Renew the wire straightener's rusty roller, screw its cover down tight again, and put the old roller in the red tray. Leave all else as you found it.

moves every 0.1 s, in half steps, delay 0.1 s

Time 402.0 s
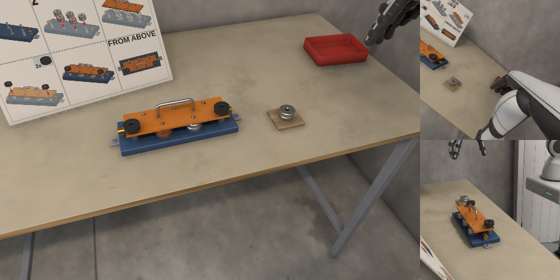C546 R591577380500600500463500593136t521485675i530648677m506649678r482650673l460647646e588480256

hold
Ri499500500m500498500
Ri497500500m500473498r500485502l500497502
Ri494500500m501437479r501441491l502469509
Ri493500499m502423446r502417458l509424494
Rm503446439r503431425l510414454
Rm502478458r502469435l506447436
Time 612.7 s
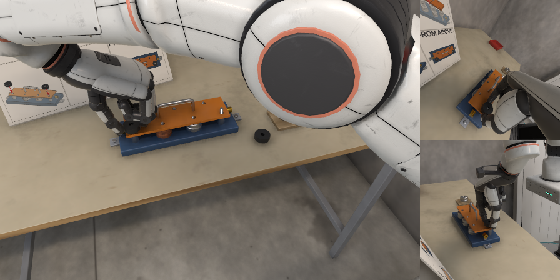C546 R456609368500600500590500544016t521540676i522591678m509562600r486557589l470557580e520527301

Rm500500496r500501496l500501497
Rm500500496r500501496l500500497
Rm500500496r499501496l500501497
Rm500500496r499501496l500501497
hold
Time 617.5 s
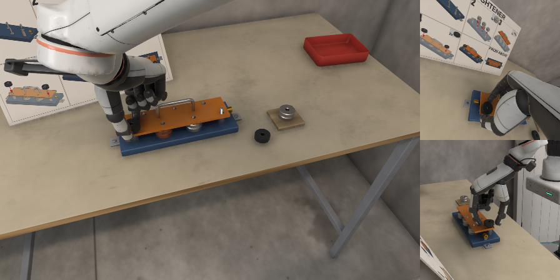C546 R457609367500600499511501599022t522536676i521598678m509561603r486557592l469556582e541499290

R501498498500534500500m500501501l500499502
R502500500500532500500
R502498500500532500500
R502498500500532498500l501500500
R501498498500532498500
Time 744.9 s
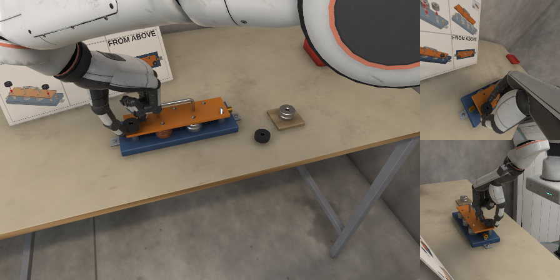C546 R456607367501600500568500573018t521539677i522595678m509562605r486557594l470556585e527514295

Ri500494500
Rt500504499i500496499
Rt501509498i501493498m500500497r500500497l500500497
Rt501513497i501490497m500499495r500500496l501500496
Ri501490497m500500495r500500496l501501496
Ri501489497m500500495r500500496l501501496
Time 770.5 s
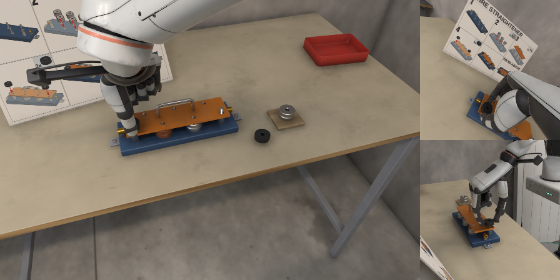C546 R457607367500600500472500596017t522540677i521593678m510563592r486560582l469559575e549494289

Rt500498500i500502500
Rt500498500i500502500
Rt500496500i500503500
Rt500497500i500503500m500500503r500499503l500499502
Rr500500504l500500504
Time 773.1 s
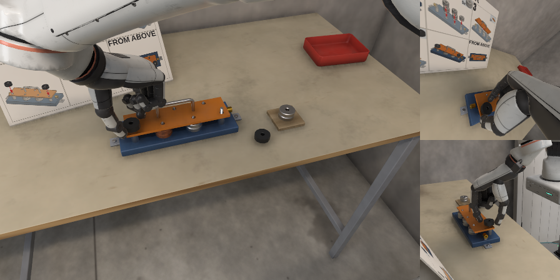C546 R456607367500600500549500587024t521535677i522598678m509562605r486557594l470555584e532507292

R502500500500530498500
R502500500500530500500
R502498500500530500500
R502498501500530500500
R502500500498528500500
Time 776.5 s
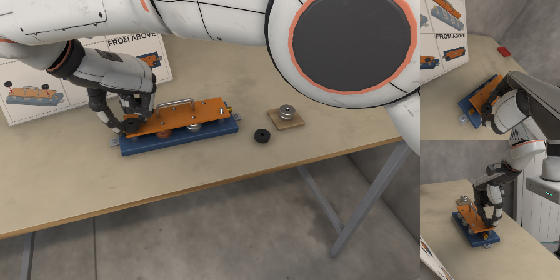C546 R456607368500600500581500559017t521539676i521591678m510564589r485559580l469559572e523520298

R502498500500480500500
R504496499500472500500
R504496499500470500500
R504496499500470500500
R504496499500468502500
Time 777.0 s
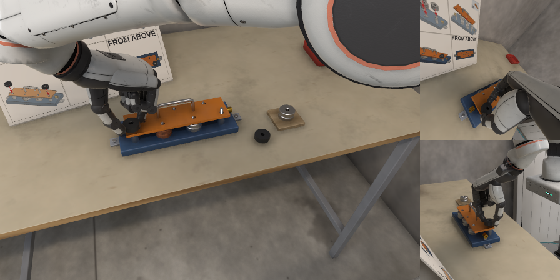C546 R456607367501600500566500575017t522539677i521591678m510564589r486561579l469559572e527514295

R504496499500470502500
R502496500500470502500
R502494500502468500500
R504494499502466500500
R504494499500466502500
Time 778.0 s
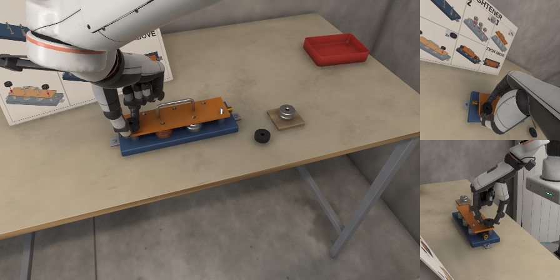C546 R457607367501600500510500600017t523539677i521591678m510564589r486561579l469559572e540500290

R504496499500466502500t498510498
R504496499500466500500
R502494500500466500500
R502494500499470502500
R504496501499482502500
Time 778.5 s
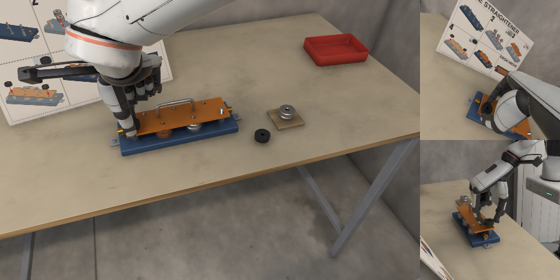C546 R457607367501600500478500597017t522539677i521592678m510564589r486561579l469559572e547495289

hold
hold
R502498500500500500500
R502496500
hold
R504494499
hold
R502498500
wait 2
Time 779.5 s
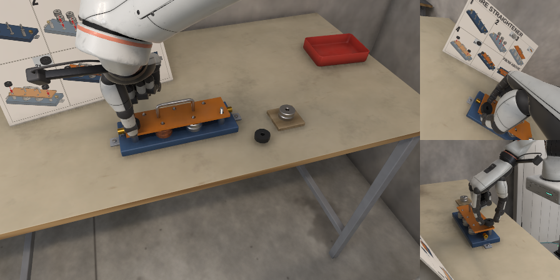C546 R457607367500600500472500596017t522539677i521592678m510564589r486561579l469559572e548494289

hold
hold
hold
hold
hold
hold
Rt501510498
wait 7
Rt500506499i501494499
Rt500501500i500499500
Rt500499500i500501500
Rt500499500i500501500
Rt500498500i500502500
Rt500498500i500503500
Rt500496500i500505500m500498504r500498503l501498503
Rt500498500m500497506r500499505l500499505
Rm499497511r500496507l501496506
Ri500500499m499500509r500498508l501498507
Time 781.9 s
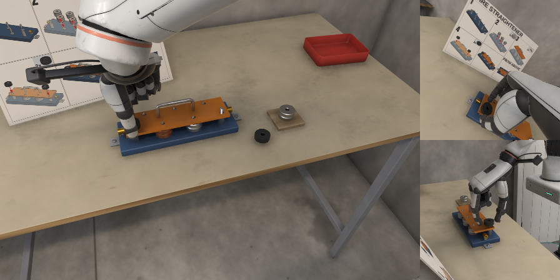C546 R457607367500600500472500596025t522534677i521598679m510562593r486559582l469558575e548494289

Rm499501507r500500505l500500504
Rt500501500m500502505r500501505l500501504
Rm500500503r500500503
Rm500500503r500500503l501500502
Rr500499502l501499502
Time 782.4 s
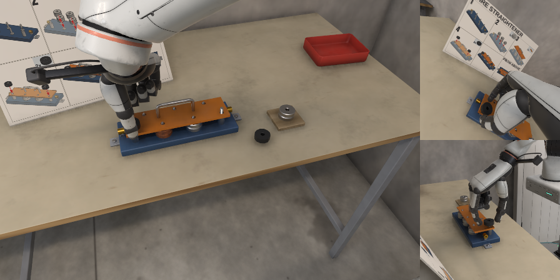C546 R457607367500600500472500596024t522535677i521599678m509562604r486558592l469556583e548494289

Rm500501501
R502498500500506500500
R502498500500518500500
R501498498500530500500
R503498497500534500500
R501498498500534500500
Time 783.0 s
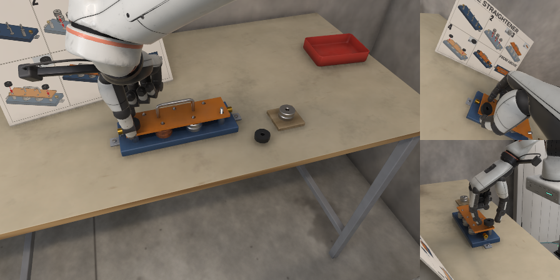C546 R457607367500600500485500599024t522535677i521599678m509562605r486557594l470555585e546495289

R502498500500536500500
R501498498500534498500
R501500498501534498500
R502498500502534500500
R504498499500534500500
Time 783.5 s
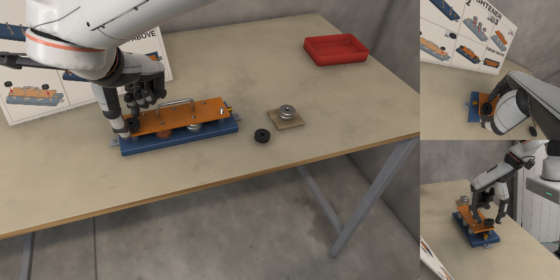C546 R456607367500600500518500598024t522535677i521599678m509562605r486557594l470555585e539500290

R504498499500532498500
R501500498500532498500
R500500498500532498500
R501500498500532500500
R502498500500532500500
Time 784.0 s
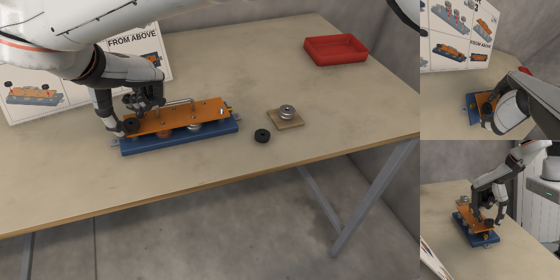C546 R456607367500600500548500588024t522535677i521599678m509562605r486557594l470555585e532507292

R502498500500532500500
R502498500498530499500
R504500499498518499500
R504500501500506500500
hold
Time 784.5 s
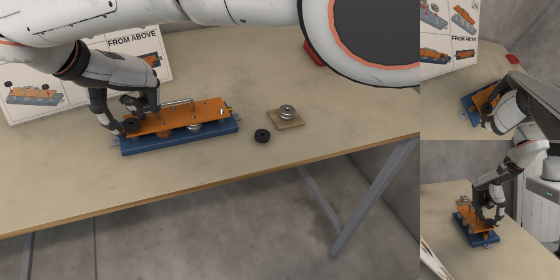C546 R456607367500600500569500573024t522535677i521599678m509562605r486557594l470555585e526515295

hold
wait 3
Rt500506499i500496500
hold
Ri500496500
Rt500499500i500496500
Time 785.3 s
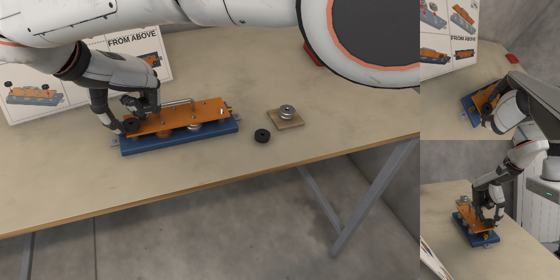C546 R456607367500600500569500572019t522538676i522596678m509562605r486557594l470555585e526515295

Ri500496500
Ri500496500
Rt500502500i500498500
Rt500506499i500495499m500500497r500500498l500501498
Rt500510498i501492497m500499495r500500496l501501496
Rr500500496
Rt500511498i501491498m500500495r500500496l501501496
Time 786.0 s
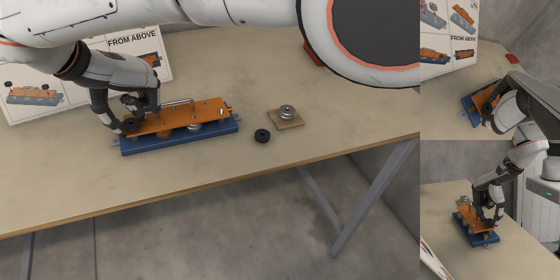C546 R456607367500600500569500572017t522539676i522592678m509562604r486557593l470556583e526515296

Rm500500495r500500496l501501496
Rr500500496
Rm500500496r500501496l500501497
Rm500500496r500501496l500501497
hold
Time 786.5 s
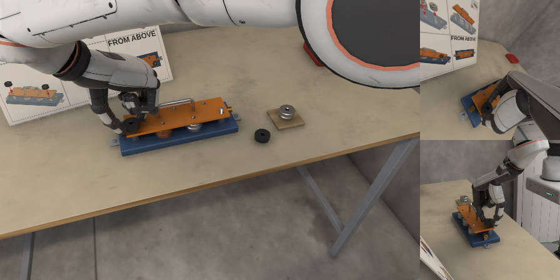C546 R456607367500600500569500572016t522540677i522592678m509561596r486557585l470557577e526515295

Rm500501496r499501497l500501497
hold
R502496500500498500500r499502498
R502496500500488500500m500502498r500502498l500501499
R504498499500476500500
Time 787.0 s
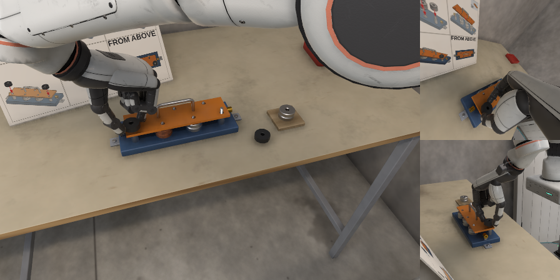C546 R456607367500600500569500572016t521540677i522592678m509563590r486559581l469559573e526515295

R504496499500470500500
R504496499500468500500
R501496498500468502500
R501496498500468502500
R504496499500466502500
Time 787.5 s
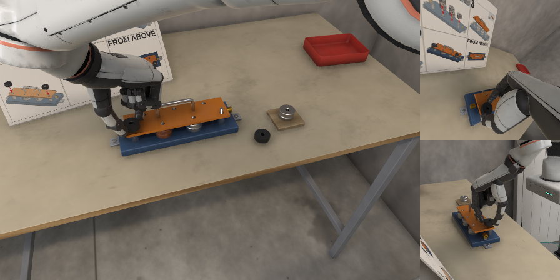C546 R456607367501600499550500587017t522540677i522592678m509564589r486560580l469560572e532507293

R504496499500466502500
R504496499500466502500
R501494498500466500500
R501494498500466500500
R502496500500468502500
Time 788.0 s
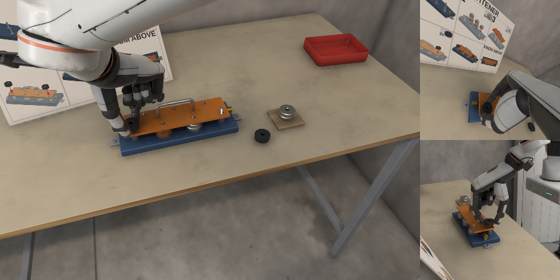C546 R456607367501600499517500599017t522540677i521593678m509564589r486560580l469560572e539500290

R504494499500466502500
R504496499500466502500
R502494500500466502500
R502494500500466502500
R502494500500472502500
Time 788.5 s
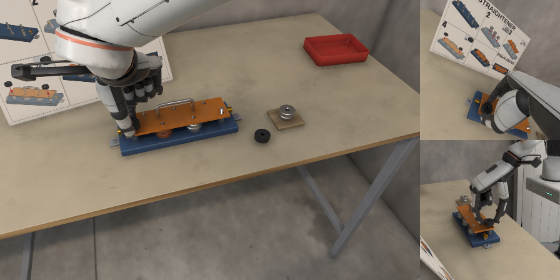C546 R456607367501600500485500599017t522540677i521593678m509564589r486560580l469560572e546496289

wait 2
R502498500500500500500
hold
R502496500
R502494500
Rt498509497i501490497r499501499
R502498500
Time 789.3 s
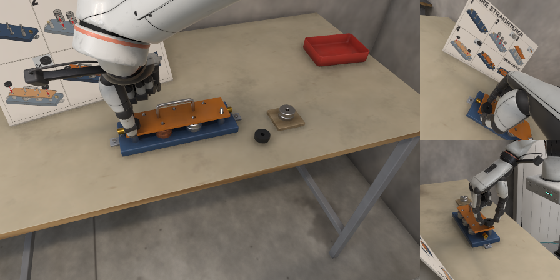C546 R457607367501600500473500596017t522540677i521592678m509564589r486560580l469560572e548494289

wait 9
Rt501510498
hold
hold
hold
hold
hold
hold
Rt500507499i501493499
Rt500502500i500498500
Rt500499500i500501500
Rt500499500i500501500
Rt500498500i500502500
Rt500498500i500502500
Rt500498500
Ri500502500m500498504r500499502l501498503
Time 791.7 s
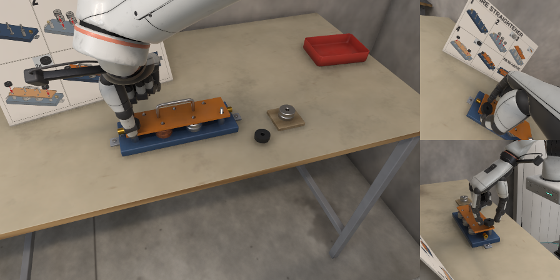C546 R456607367501600500473500596022t522537677i521595678m509564589r485561579l469560572e548494289

Rt500499500i500502500m500497510r500499505l500498504
Rm500497511r501496507l501497508
Rt500499500m499500509r500498508l500499504
Rm499501506r500500506
Rm500500503r500500506l501500502
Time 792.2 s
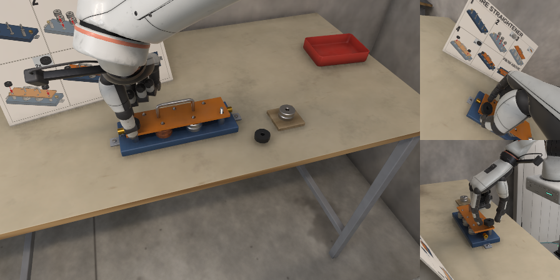C546 R456607367501600500473500596023t521536677i521598678m509561601r486557588l469557579e548494289

Rm500500503r500500503
Rm500500503r500500503l501500502
Rr500500502l500500502
R502498500500504500500m500501501l500500502
R502498500500516500500
R502498500500528500500l501499502
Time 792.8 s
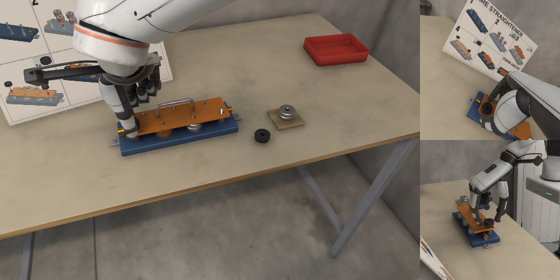C546 R457607367501600500474500597023t521535677i521598678m509561605r486557594l469557583e548494289

R503498497500534500500
R503500497500536500500
R502498500502536500500
R502498500500534498500
R502498500500532498500
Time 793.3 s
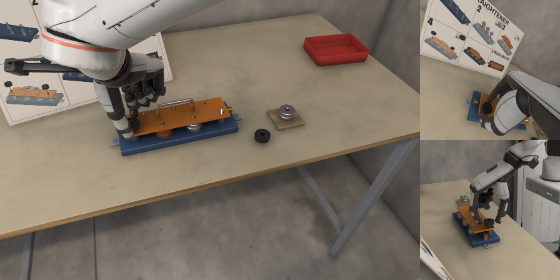C546 R456607367500600500505500600024t521535677i521598678m509562605r486557594l470556584e542498290

R502500500500534500500
R501500498500534500500
R501498498500532498500
R502498500500532498500
R502498500500532500500
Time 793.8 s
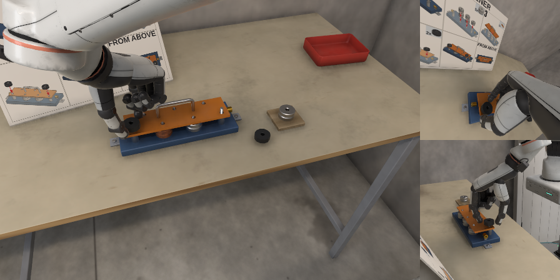C546 R456607367500600499535500593024t521535677i521598678m509562605r486557594l470556584e535504291

R504500499500532500500
R504500499500532498500
R502498500500532498500
R502498500500530500500
R502498500500522500500
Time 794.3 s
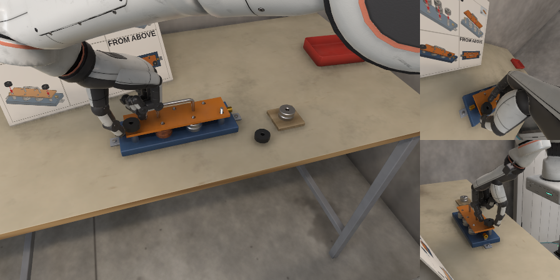C546 R456607367501600499562500578024t521535677i521598678m509562605r486557594l470556584e528512294

hold
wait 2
R504498499
hold
hold
Rt500501500i500498500
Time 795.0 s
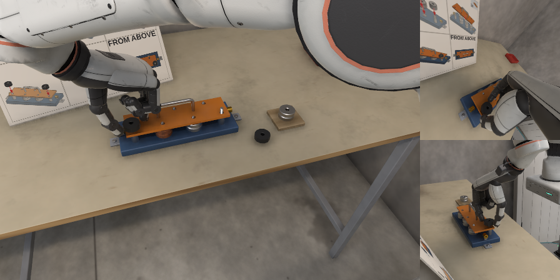C546 R456607367501600499570500572024t521535677i521598678m509562605r486557594l470556584e526515296

Rt500505500i500494500
hold
Rt500504500i500494500
Rt500499500i500498500
Rt500503499i500495498m500500499r500500499
R502498500t500507498i501491497m500500496r500500496l500500497
Rt500510498i501489497m500499495l501500496
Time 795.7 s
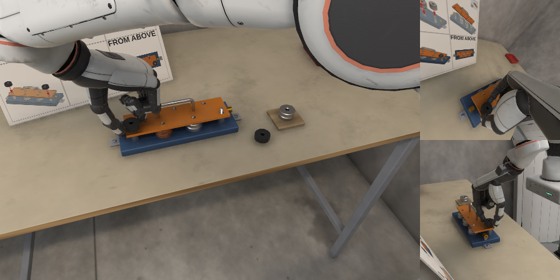C546 R456607367501600499570500572017t522539676i521592678m509562605r486557594l470556584e526515296

Rt501509498m500500495r500500496l501501496
Rm500500495r500500496l501501496
Rm500500496r500500496
Rm500500496r500501496l500501497
Rm500500496r500501496l500501497
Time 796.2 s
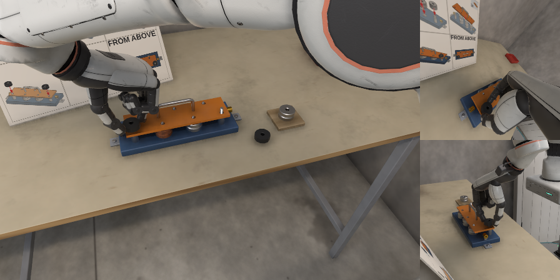C546 R456607367501600499570500572016t521540676i521592678m510562597r486557587l470557578e526515296

Rm500500496r500501496l500501497
Rm500500496r499501496l500501497
hold
Rm500501497r499501497l500501498
hold
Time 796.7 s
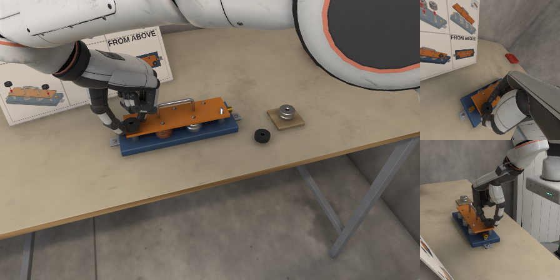C546 R456607367501600499570500572016t521540676i521592678m510562591r486558581l469559574e526515296

Rm499502498r500502498
hold
hold
R502496500500490500500
R502496500500478500500
R502496500500470500500
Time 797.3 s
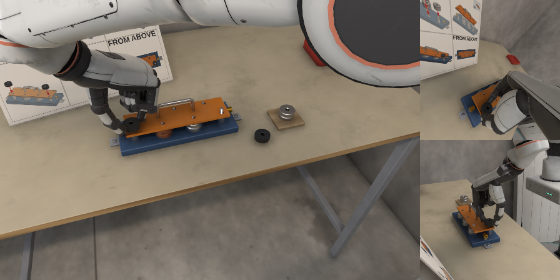C546 R456607367501600499568500574017t521540676i521592678m509564588r486560579l469559572e527514295

R504496499500468500500
R504496499500468502500
R504496499500466502500
R504496499500468502500
R504494499500468502500
